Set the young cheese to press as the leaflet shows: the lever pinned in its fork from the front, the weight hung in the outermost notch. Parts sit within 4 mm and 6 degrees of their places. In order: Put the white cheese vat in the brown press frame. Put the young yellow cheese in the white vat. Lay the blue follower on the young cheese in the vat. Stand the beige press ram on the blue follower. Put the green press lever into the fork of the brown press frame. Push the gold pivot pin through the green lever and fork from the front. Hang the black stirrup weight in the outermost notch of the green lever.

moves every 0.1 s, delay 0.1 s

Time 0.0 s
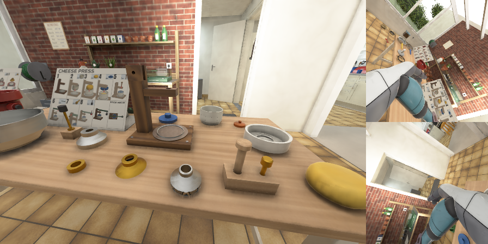C524 R534429348442499581576536555119t521486652i530630654m506630655e637456240 L366478284543512589589479460119t521513652i530370654m506370654e337570185

hold
R500499500 L500499500
R500496499e499494495 L500496499e500496500
R500492499e498487491 L500492499e500493499
R500487498e497482488 L500488498e501488498
R501484497e497479489 L500485499e501485497
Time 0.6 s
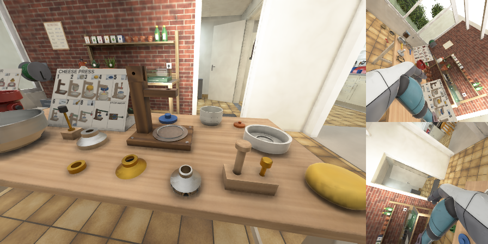C524 R533429349442499581576536555119t521486652i530630654m506630655e636453237 L366478285543512589589479460119t521513652i530370654m506370654e337569185

R501481498e497475489 L501481499e501481496
R500477499e497471488 L501477499e501477496
R500474499e496469488 L500474499e501474495
R500471499e495468488 L500471499501500500500e500471494
